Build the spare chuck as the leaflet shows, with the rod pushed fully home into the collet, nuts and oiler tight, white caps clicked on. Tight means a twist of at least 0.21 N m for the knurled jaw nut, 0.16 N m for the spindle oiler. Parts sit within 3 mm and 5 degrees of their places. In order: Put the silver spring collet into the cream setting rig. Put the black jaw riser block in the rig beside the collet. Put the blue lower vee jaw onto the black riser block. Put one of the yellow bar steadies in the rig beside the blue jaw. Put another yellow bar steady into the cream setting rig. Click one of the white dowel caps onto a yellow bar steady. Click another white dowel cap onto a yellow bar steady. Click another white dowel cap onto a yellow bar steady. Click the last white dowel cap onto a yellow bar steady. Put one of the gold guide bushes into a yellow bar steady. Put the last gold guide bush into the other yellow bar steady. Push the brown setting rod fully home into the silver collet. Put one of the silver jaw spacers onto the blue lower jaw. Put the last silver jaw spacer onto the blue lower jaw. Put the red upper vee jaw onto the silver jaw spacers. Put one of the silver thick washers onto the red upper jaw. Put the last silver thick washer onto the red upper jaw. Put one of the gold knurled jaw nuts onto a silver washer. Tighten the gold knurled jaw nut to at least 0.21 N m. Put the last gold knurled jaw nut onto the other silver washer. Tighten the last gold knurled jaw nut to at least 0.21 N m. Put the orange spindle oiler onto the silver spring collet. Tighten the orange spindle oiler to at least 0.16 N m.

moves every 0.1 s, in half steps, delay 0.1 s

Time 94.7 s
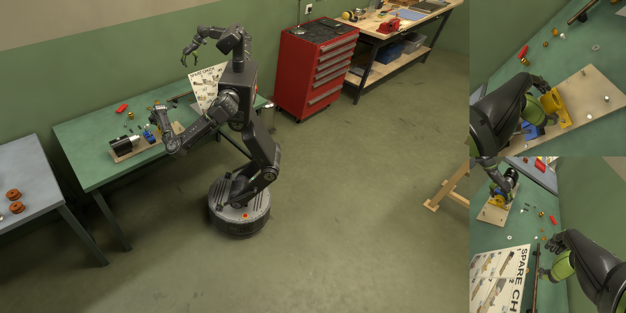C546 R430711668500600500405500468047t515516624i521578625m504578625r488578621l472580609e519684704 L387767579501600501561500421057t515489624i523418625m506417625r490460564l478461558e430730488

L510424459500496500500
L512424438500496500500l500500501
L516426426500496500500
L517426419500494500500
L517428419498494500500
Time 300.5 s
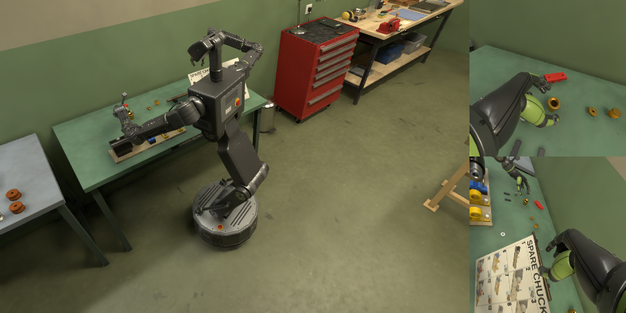C546 R442710666500600501400500504022t515521624i515573625m506543574r490540566l479539559e537689670 L323767616528567569593499463059t515490625i523416626m506416626r490460566l479461559e377728512

L494502499504500500500
hold
hold
hold
hold
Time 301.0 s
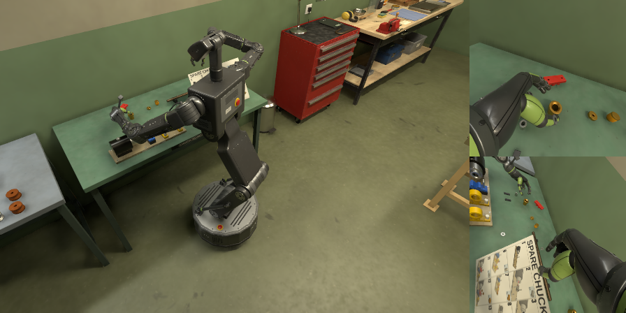C546 R442710666500600500400500504022t515521624i515573625m506543574r490540566l479539559e537689670 L321768616529564571592500462059t515490625i523416626m506416626r490460566l479461559e377729513

L502516499
L505534504501502502500
L510540515
L513536525
L514528526
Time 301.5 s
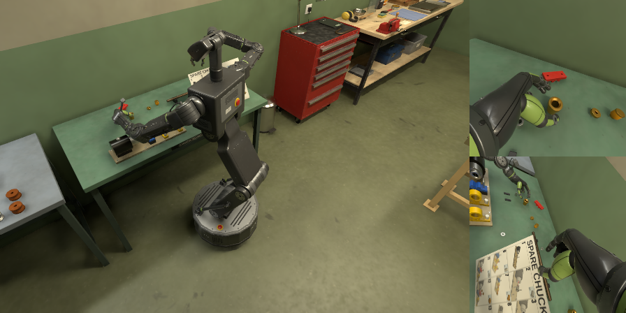C546 R442710666500600501400500504022t515521624i515573625m506543574r490540566l479539559e537689670 L323777619530564571592500461059t515490625i523416626m506416626r490460566l479461559e380732519

L511522521
L506510510
hold
hold
Lt500495500i500504500m500505500
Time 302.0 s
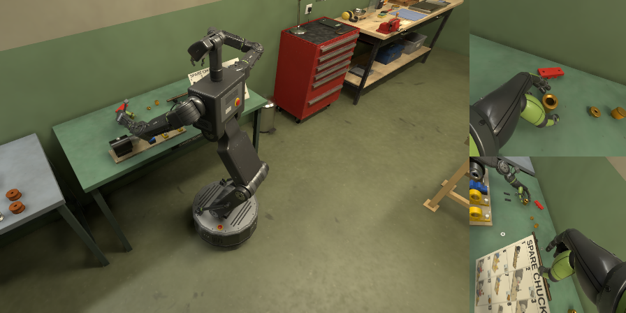C546 R442710666500600501400500504022t515521624i515573625m506543574r490540566l479539559e537689670 L324780623529564571592501461059t515490625i523416626m506416626r490460566l479461559e382733523

hold
Li500504500m500505500
Lt500496500i500505500m500506500
Lt500496500i500505500m500506500
Lt500496500i500505500m500506500
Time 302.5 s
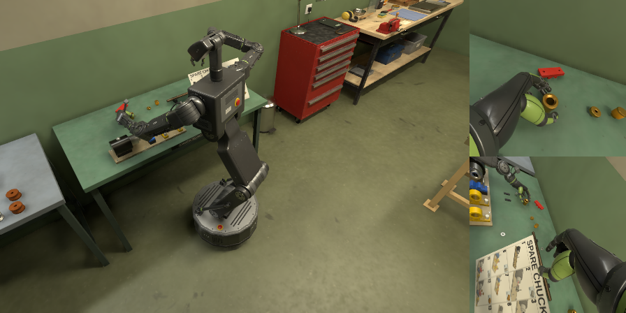C546 R442710666500600500400500504022t515521624i515573625m506543574r490540566l479539559e537689670 L324780623529564571592501461043t515483625i523424626m506426626r490460566l479461559e382733523

Lt500496500i500506500m500506500
Lt500496500i500506500m500506500
Lt500496500i500506500m500500499
Lt500500499i500507499
Lt500494499i500504499m500505499r500499500
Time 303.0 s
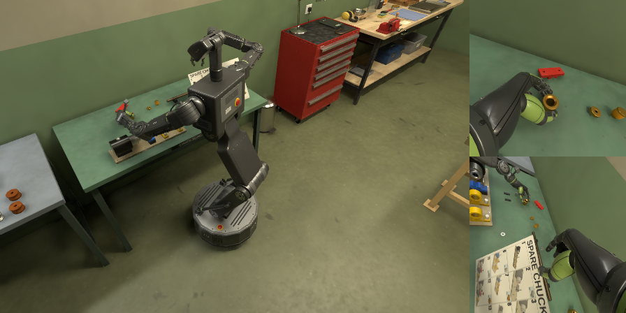C546 R442710666500600500400500504022t515521624i515573625m506543574r490540566l479539559e537689670 L324780623529564571592501461037t515482624i524431626m506428625r490460566l479461559e382733523

Lt501485497i499507498m500509498r500499498l500500498
Li499505498r500500497l501500497
Lt502483497i499507498m500507498r500500497
Lt502482496m500508497r500500497l501499497
Li499508498r500500497
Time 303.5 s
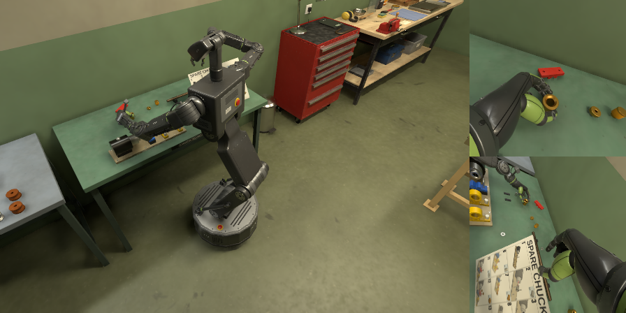C546 R442710666500600500400500504022t515521624i515573625m506543574r490540566l479539559e537689670 L324780623530564571592500461034t515480624i523431625m507431625r490460562l479461556e382733523

Lr500500497l500500498
Lt501482496r500500497l500500498
Lt501481496i499509498m499509497l500499498
L502494499r500499497l500499498
Lt502480495
Li499510498l500499499
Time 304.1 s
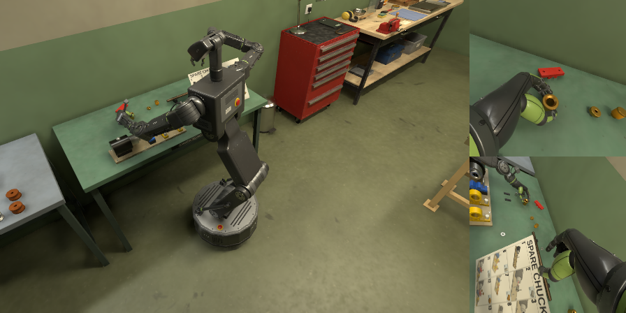C546 R442710666500600500400500504022t515521624i515573625m506543574r490540566l479539559e537689670 L324780623529564571592500461032t514479624i524431625m505433625r490459557l479459552e382733524

Lr499499499l500499499
Lt503480495i499511497
Li498512497r500498499
L502478496t503479495m500508497
L506448494498500501500
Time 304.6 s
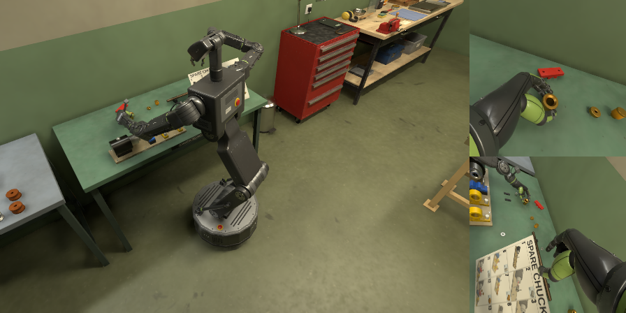C546 R442710667500600500400500504022t515521624i515573625m506543574r490540566l479539559e537689670 L324778623530564571592500461032t514478624i524430625m505433625r490457556l478458551e382732523

L519436488489504505500t504478494m500509497
L539450480478510509500
L551466475471514511500
L553474476471514511500e480466468
L553476476471514511500
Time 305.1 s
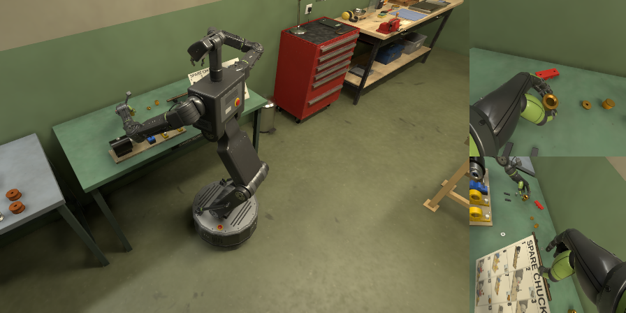C546 R442710666500600500400500504022t515521624i515573625m506543574r490540566l479539559e537689670 L334767618529579554588500453032t515478624i524430625m505433625r490457556l478458551e375724511

L554478473470514512500
L555478475470514512500
L554480478470516512500
L554482478470516512500
L554482478470514512500
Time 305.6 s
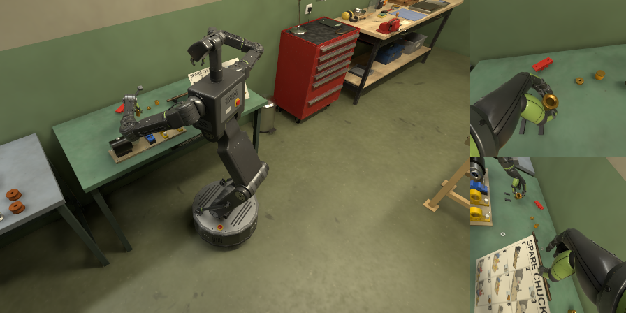C546 R442710666500600500400500504022t515521624i515573625m506543574r490540566l479539559e537689670 L347764611524593529582496443032t515478624i524430625m505433625r490457556l478458551e372717507

L556482476470514512500
L556484476469516515500
L556486476469516515500e493472523
L557488478471514514500t501478494i498513496m501508497r499500500e494472525
L557488478472514515500e497476528
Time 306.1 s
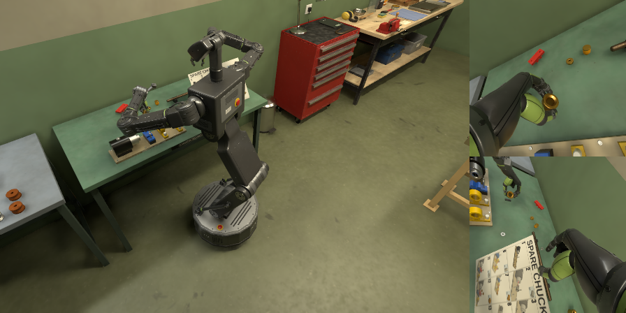C546 R442710666500600500400500504022t515521624i515573625m506543574r490540566l479539559e537689670 L361760604513599499575490435031t516478624i524430625m505433625r490457556l478458551e370710511

L557490478472514515500e499480532
L556492476473514517500
L557494478471514518500
L557496478471514518500
L557496478474516519500
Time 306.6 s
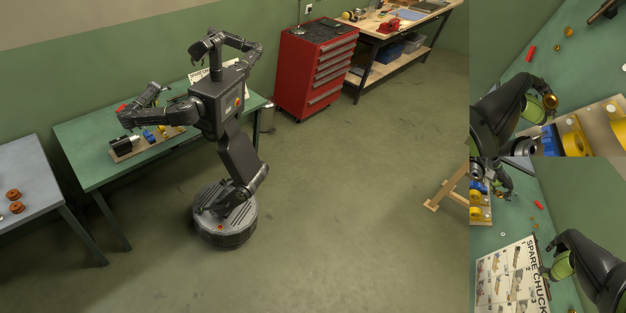C546 R442710666500600500400500504022t515521624i515573625m506543574r490540566l479539559e537689670 L377758597492595471568484429031t515478624i524430625m506433625r490457556l478458551e370706521

L556498476474514519500
L558498475474514519500e512478556
L559498477474514519500e513460562
L557498478474514519500e519452568
L551496480475512516500e522450564
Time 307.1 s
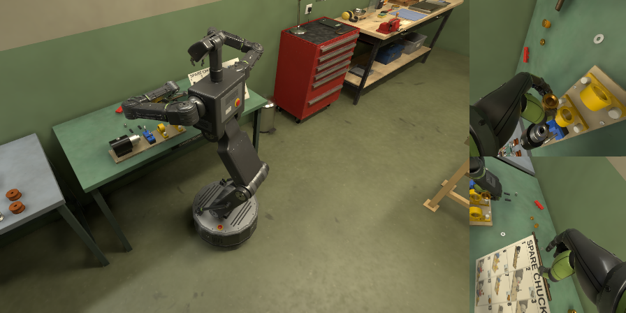C546 R442710666500600500400500504022t515521624i515573625m506543574r490540566l479539559e537689671 L391758591472584453562479424031t515478624i524430625m506433625r490457556l478458551e374698535

L542498481480510513500e522456554
L528498485486506509500e520476539
L512498493e509486518
L502500496498500501500e505500508
Le502504503
